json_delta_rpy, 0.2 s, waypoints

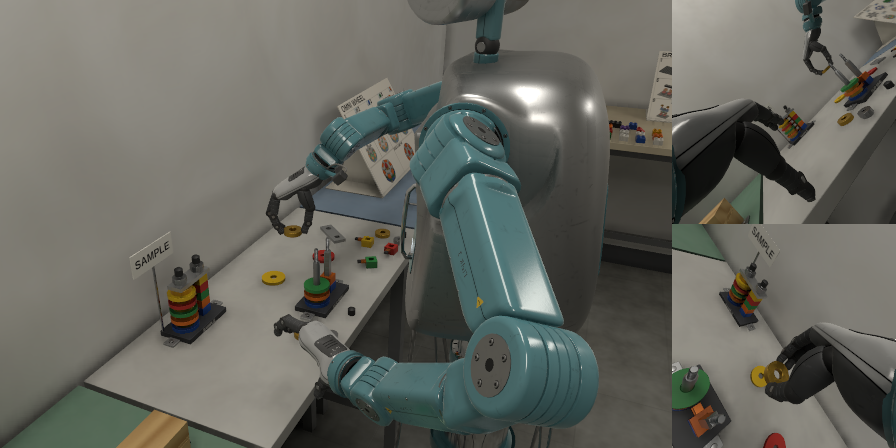R 431 -84 144, 1 0 -100, 96 28 1, 34, tips 15 21 124, 21 69 125, 4 69 125. L 274 250 82, 55 -33 -77, -66 40 -64, 96, tips 15 12 123, 21 -106 124, 4 -106 125. Base. Camera -36 970 710, 30 -85 -44, -94 -33 0

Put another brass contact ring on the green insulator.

{"right": {"position": {"x": -23.1, "y": 20.6, "z": 18.0}, "rotation": {"roll": 0.0, "pitch": 0.1, "yaw": 0.2}, "grip": 0.20, "thumb": {"thumb_x": 0.8, "thumb_y": 8.1, "thumb_z": -1.2}, "index": {"index_x": -0.4, "index_y": -5.8, "index_z": -1.2}, "middle": {"middle_x": 0.2, "middle_y": -2.3, "middle_z": -0.8}}, "left": {"position": {"x": -0.1, "y": 0.0, "z": -0.1}}, "base": {"forward": -0.1, "left": 0.1, "turn_left": 0.0}}
